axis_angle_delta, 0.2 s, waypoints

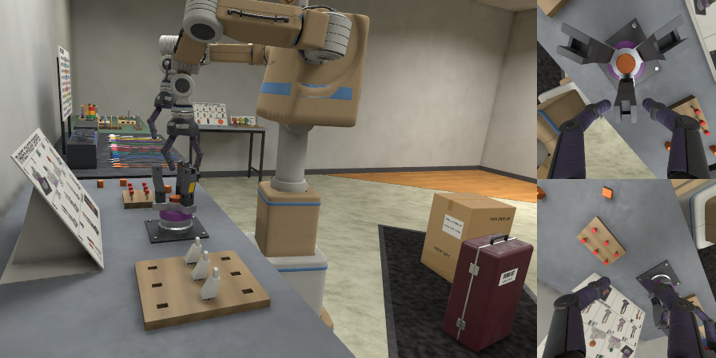R 428 -123 243, 10 20 -97, -88 48 1, 47, tips 0 -32 146, 0 32 147. L 360 72 181, -2 1 -100, 95 -32 -2, 46, tips 0 32 146, 0 -31 147. Base. Camera 354 1137 422, -23 -94 -24, -97 22 8

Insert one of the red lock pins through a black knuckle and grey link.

right position: 0.0 0.0 0.0; gripper: 4.7; thumb: 0.0 0.0 0.0; index: 0.0 0.0 0.0
left position: 0.0 0.0 0.8; gripper: 4.5; thumb: 0.0 0.0 0.0; index: 0.0 -0.1 0.0
base: 0.0 0.0 0.0
